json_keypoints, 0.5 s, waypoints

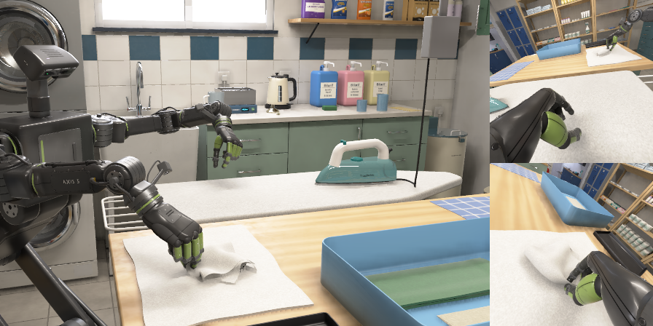R 734 -270 22, 6 19 -98, 100 -2 5, 0, tips 15 39 123, 16 54 124, 7 45 64, -10 43 57, -22 41 52. L 469 323 69, -5 -46 -89, -91 38 -14, 17, tips 15 -24 124, 15 -69 125, 6 -43 74, -10 -40 66, -21 -39 60. Camera 1248 -1046 462, -44 87 -24, 89 45 1
{"right": {"points": [727.6, -293.2, 139.9, 724.4, -269.9, 21.8, 744.4, -270.4, 22.9], "thumb": [15.1, 39.4, 122.8], "index": [16.5, 53.6, 124.0], "middle": [6.7, 44.9, 64.0], "ring": [-10.2, 42.6, 57.0], "little": [-21.8, 41.5, 51.7]}, "left": {"points": [475.7, 377.6, 176.0, 452.5, 330.0, 66.8, 486.4, 316.0, 72.0], "thumb": [14.8, -24.3, 124.2], "index": [15.4, -69.2, 125.3], "middle": [6.3, -43.5, 74.0], "ring": [-9.8, -40.1, 66.2], "little": [-21.3, -39.0, 59.7]}}

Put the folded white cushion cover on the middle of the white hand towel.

{"right": {"points": [740.4, -287.4, 182.4, 737.2, -264.1, 64.3, 757.1, -264.6, 65.3], "thumb": [18.0, 60.0, 113.9], "index": [20.4, 34.4, 114.5], "middle": [6.9, 45.0, 63.5], "ring": [-10.3, 42.8, 56.6], "little": [-21.7, 41.5, 51.3]}, "left": {"points": [475.5, 377.5, 176.1, 452.3, 330.0, 66.8, 486.5, 315.9, 72.1], "thumb": [14.7, -24.0, 124.2], "index": [15.2, -69.5, 125.3], "middle": [6.3, -43.5, 74.1], "ring": [-9.9, -40.6, 65.5], "little": [-20.6, -39.0, 59.1]}}
